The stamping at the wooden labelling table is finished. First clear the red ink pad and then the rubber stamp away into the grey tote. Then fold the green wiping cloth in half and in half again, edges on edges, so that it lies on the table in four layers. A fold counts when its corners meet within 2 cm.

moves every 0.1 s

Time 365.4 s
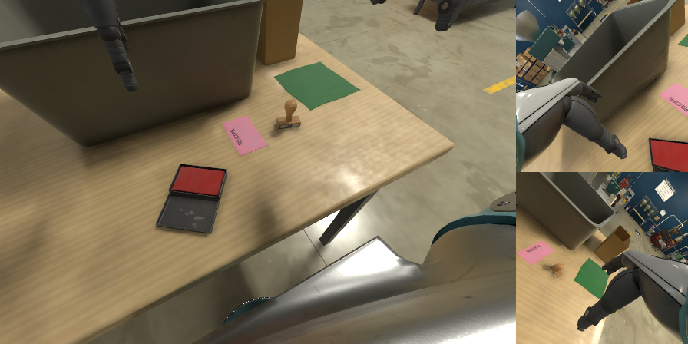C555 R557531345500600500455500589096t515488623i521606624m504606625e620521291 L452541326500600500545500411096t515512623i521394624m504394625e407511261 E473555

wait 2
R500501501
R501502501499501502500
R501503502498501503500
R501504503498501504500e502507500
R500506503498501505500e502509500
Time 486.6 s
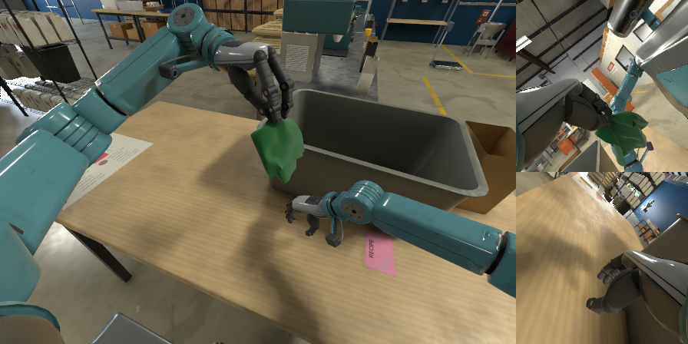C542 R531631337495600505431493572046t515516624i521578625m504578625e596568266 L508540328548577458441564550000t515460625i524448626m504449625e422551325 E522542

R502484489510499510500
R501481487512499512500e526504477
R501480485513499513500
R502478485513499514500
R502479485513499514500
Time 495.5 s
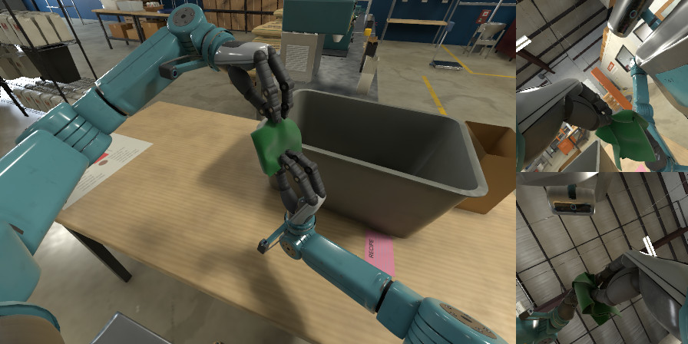C542 R511560322451426546554433449006t515536624i521557625m504556625e565593263 L508541328548577458441564550000t515460625i524448626m504449625e422551325 E522542

Rt500504500i500495500m500495500
Rt500504500i500495500m500495500
Rt500505500i500495500m500495500
Rt500506500i500494499m500494500
Ri500493498
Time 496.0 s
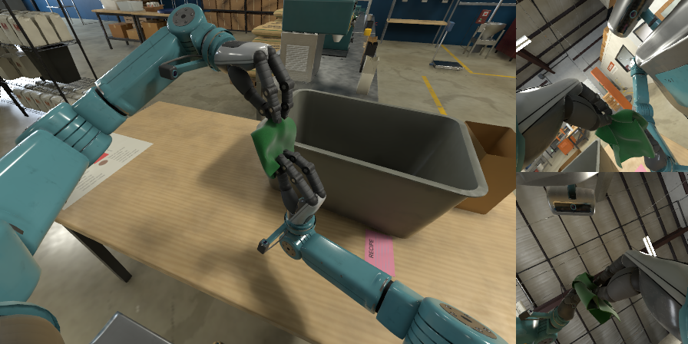C542 R511560322451426546554433449000t515538626i522553626m504551627e565593263 L508541328548577458441564550000t515460625i524448626m504449625e422551325 E522542

Rt500510497i499493498m500496498
Rt501517494i498489496m501494496
Rt502521492i498486495m501493496
hold
hold
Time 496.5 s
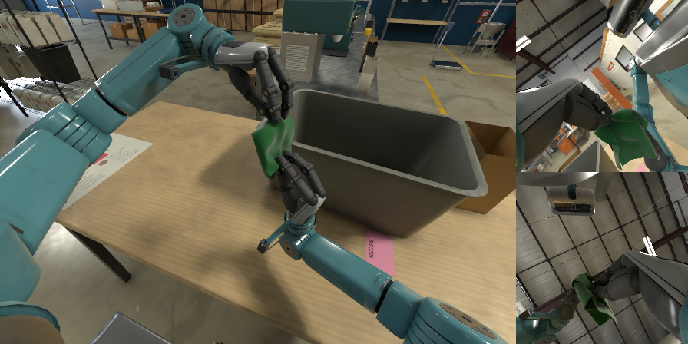C542 R511560322451426546554433449000t515539626i522551626m504549626e565593263 L508541328548577458441564550000t515460625i524448626m504449625e422551325 E522542

Rm500493496
Rt501522492
L500500500500500499500
R501500500498500499500 L499501501
R502500500496499496500 L498503503499499498500
R504500499494498493500 L498505504499498498500e498510498
R505500499492498491500 L497506505499498499500e499512498
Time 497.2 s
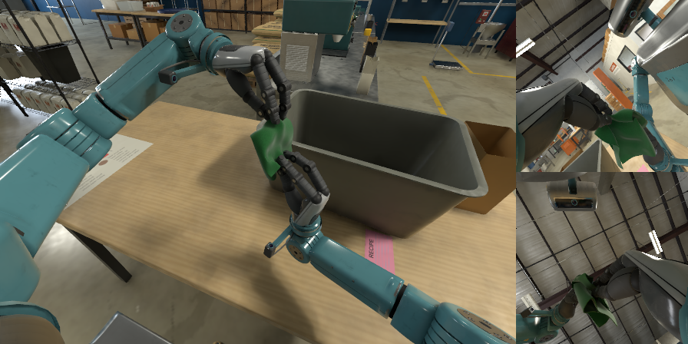C542 R512560322445433550550426455000t515539626i522550626m504549626e571593261 L507542329551575459442566548000t515460625i524448626m504449625e421553324 E522542

R505500500490498489500 L497508506499498499500
R505500500489498487500 L496510506499498498500
R505500500489497486500 L496511505499497498500
R505499499489497486500 L497511505498497498500
R505499500489497486500e534484491 L497511505498498498500
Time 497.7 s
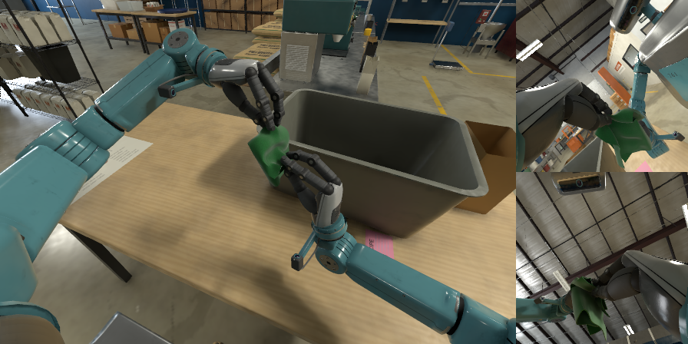C542 R514560322431456558534410471000t515539626i522550626m504549626e589591256 L505546332555573459442568544000t515460625i524448626m504449625e419557322 E522542

R506500500489497486500e532482492 L497511505499498498500
R506499501489498486500e530482492 L497511504499497498500
R505499500489498486500e527482491 L497512503499497498500
R504499500489497486500e525480492 L498512503499498499500
R505499501490497486500e523478493 L499512503499498498500
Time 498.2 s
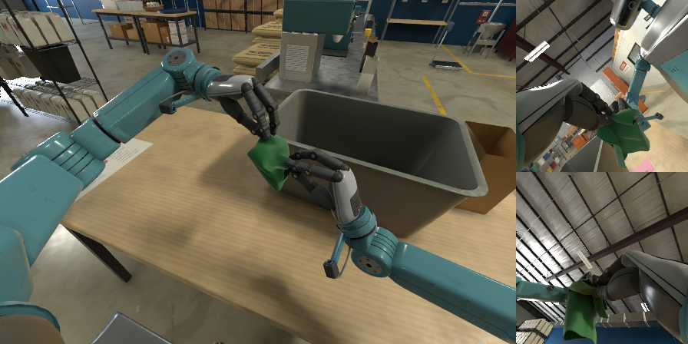C542 R516562322421490560508400494000t515539626i522550626m504549626e604581251 L504553334559570460442571540000t515460625i524448626m504449625e416561320 E522542

R505499501490497486500e521477494 L499513503498497498500
R504498501490498486500e520476495 L499513502498497498500e497512495
R503498501490498486500 L499513501499498498500e499514495
R504499501490497485500 L501513501499498498500e500514495
R504499501490497485500 L502513501499497498500
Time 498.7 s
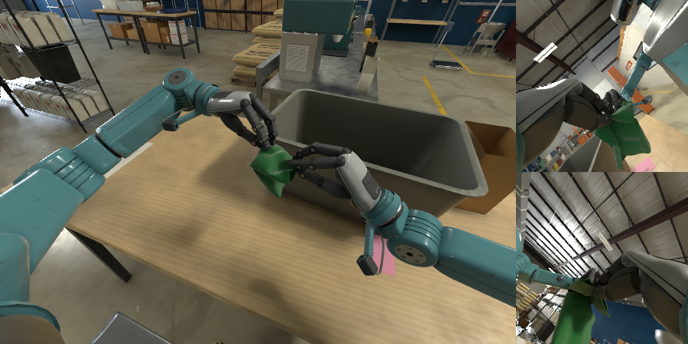C542 R518562323419519556484402510000t515539626i522550626m504549626e614568249 L504559335563567461443574535000t515460625i524448626m504449625e415567318 E522542

R504499501490497485500 L502513500499497498500
R503499501491498487500 L501512499499498499500
R503499502493499489500 L502510499499498499500
R502499501494499492500 L502508500
R502499501496499494500 L501505500500499499500
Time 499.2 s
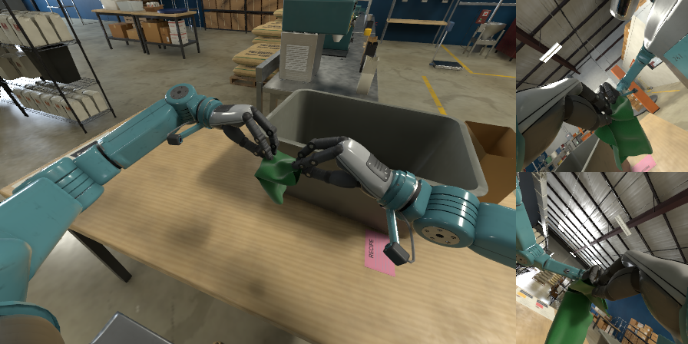C542 R520563323424544549463410524000t515539626i522550626m504549626e618555249 L505565335566565463444576532000t515460625i524448626m504449625e413571315 E522542

L501502500
L500501500
hold
L500500500
hold
Lt504472487i495518491m500508495
R499501500499499499500 L499500500499500500500t502485493i497507496m500499498
Lt501507499i497490499m500486500
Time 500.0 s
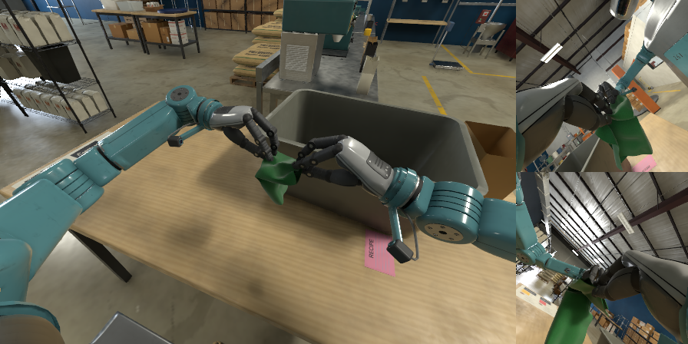C542 R520563323425547547460412525000t515539626i522550626m504549626e618552249 L505565335567564463444577531000t515459624i524447626m503449625e413572315 E522542

Lt500519500i498481500m501479501
L498499501t501524501i499479500m501480501
L492497505t500517501i499486500m500488500
L485495510t500506500i499495500m500496500
R499503501499499498500 L477495515500500501500
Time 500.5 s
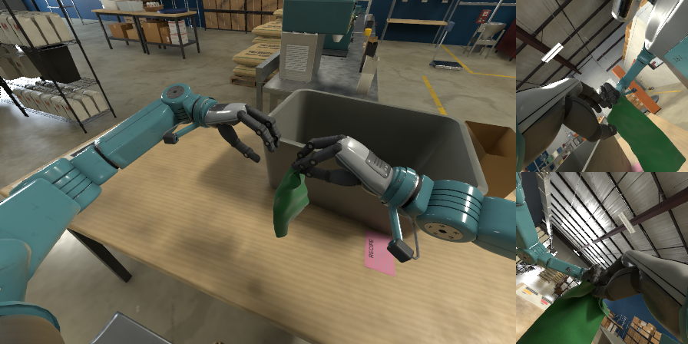C542 R520563323425547547460412525000t515539626i522550626m504549626e618551249 L503565336567564463444577531039t515480624i521426625m504426625e412571315 E522542

R498506502498498496500 L475500519501498503500i500501500
R497508503497496493500 L477512522503494507500
R496510503496495492500 L481524523504490511500
R495512504495495491500 L485532522505488513500e486492495
R496513504494496490500 L488533521505488513500
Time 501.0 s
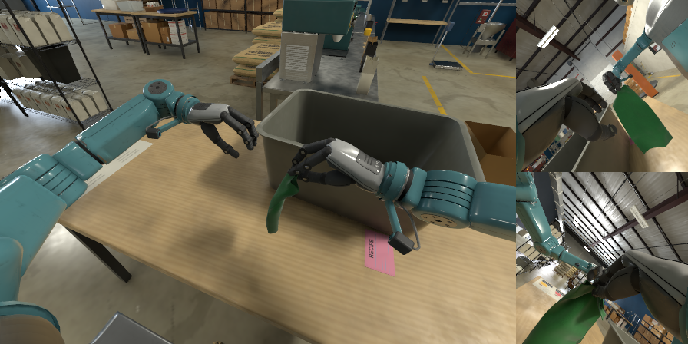C542 R519568324428557540450418527000t515539626i522550626m504549626e615541254 L491571347563573472432569527038t515480624i521427625m504426625e407567314 E522542

R496511504495496491500 L491529518505490512500
R497510503496496492500 L493524515504492510500
R498508503497497494500 L494519512503493508500
R498506502498498495500 L495514509502495506500
R499504501498499497500 L497509505501497504500
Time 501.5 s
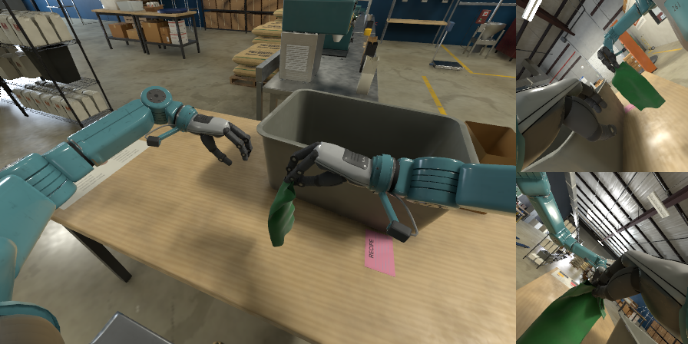C542 R517574326435570530437428529000t515539626i522550626m504549626e610531259 L486585356551585487417552520038t515480624i521427625m504426625e405566312 E522542

R499502501499499498500 L499505504501498502500
hold
R500500500 L500501500
hold
hold
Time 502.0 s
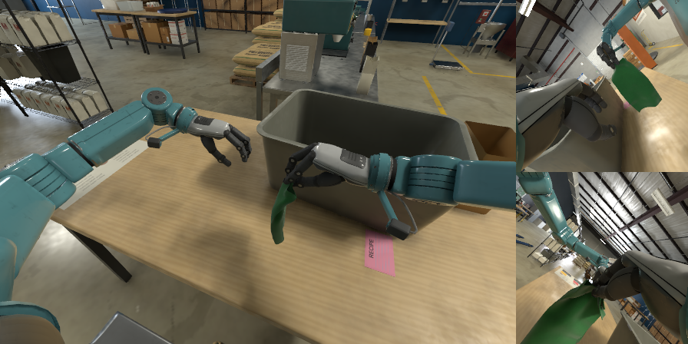C542 R517574326436571529435430529000t515539626i522550626m504549626e609529260 L486587357549586489416551518038t515480624i521427625m504426625e404566312 E522542

hold
hold
hold
hold
hold
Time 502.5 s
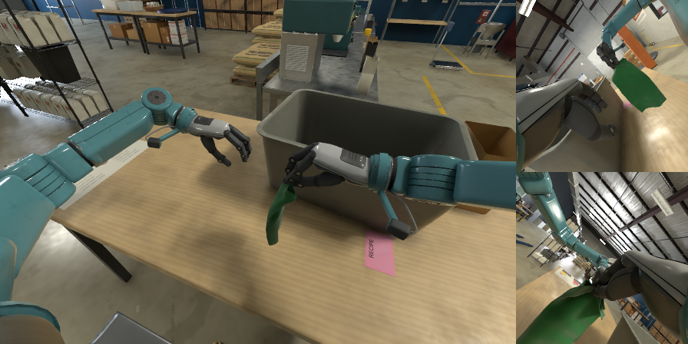C542 R517574326436571529435430529000t515539626i522550626m504549626e609529260 L486587357549586489416551518038t515480624i521427625m504426625e404566312 E522542

hold
hold
hold
hold
hold
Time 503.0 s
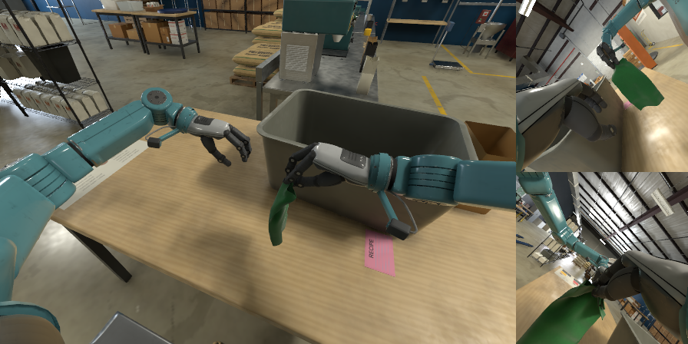C542 R517574326436571529435430529000t515539626i522550626m504549626e609529260 L486587357549586489416551518038t515480624i521427625m504426625e404566312 E522542

hold
hold
hold
hold
hold
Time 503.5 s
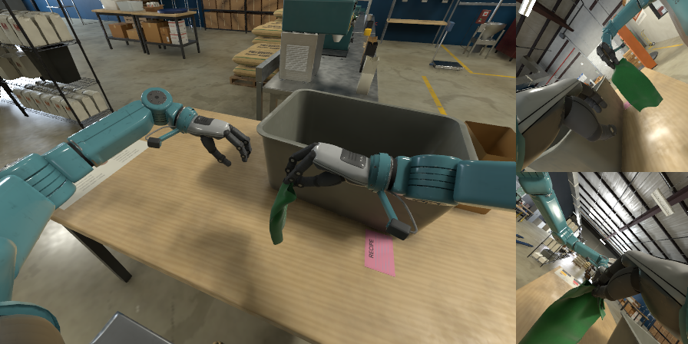C542 R517574326436571529435430529000t515539626i522550626m504549626e609529260 L486587357549586489416551519038t515480624i521427625m504426625e404566312 E522542

hold
hold
hold
hold
hold
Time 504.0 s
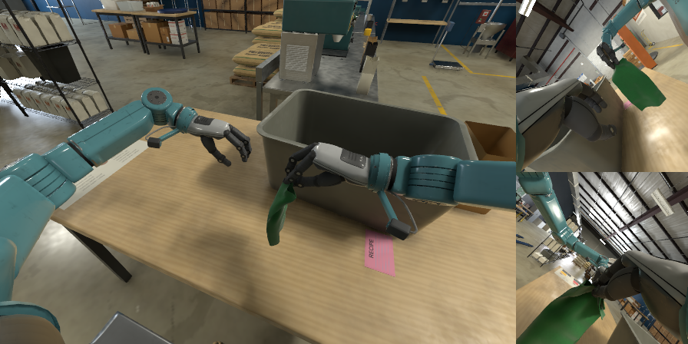C542 R517574326436571529435430529000t515539626i522550626m504549626e609529260 L486587357549586489416551519038t515480624i521427625m504426625e404566312 E522542

hold
hold
hold
hold
hold
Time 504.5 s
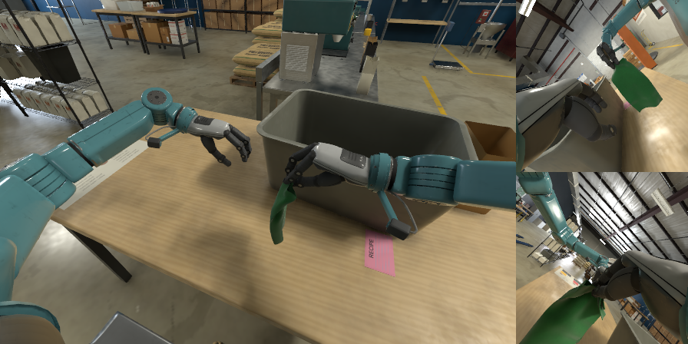C542 R517574326436571529435430529000t515539626i522550626m504549626e609529260 L486587357549586489416551519038t515480624i521427625m504426625e404566312 E522542

hold
hold
hold
hold
hold
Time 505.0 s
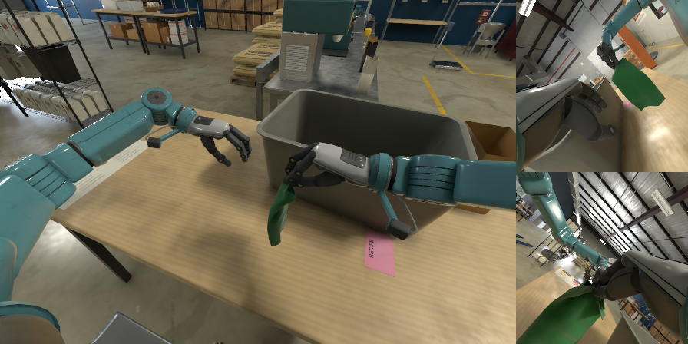C542 R517574326436571529435430529000t515539626i522550626m504549626e609529260 L486587357549586489416551519038t515480624i521427625m504426625e404566312 E522542

hold
hold
hold
hold
hold
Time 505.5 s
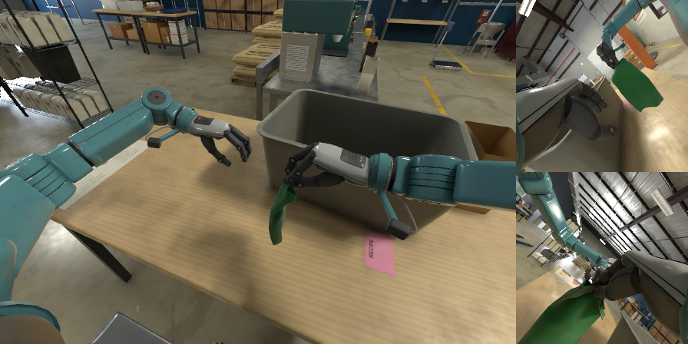C542 R517574326436571529435430529000t515539626i522550626m504549626e609529260 L486587357549586489416551519038t515480624i521427625m504426625e404566312 E522542

hold
hold
hold
hold
hold
hold
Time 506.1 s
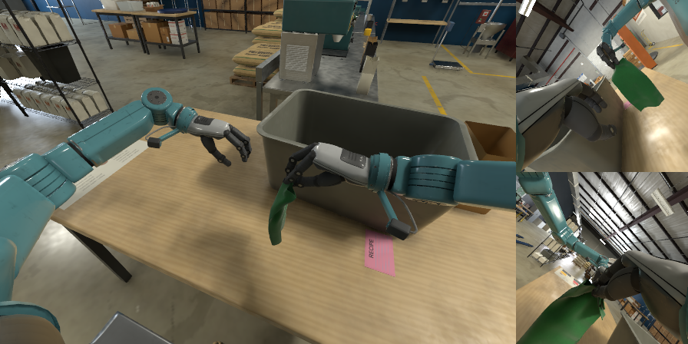C542 R517574326436571529435430529000t515539626i522550626m504549626e609529260 L486587357549586489416551519038t515480624i521427625m504426625e404566312 E522542

hold
hold
R502506499 L501504501500499502500
R505514498500499500500 L503509502500498504500
R509522497 L505513503501498505500
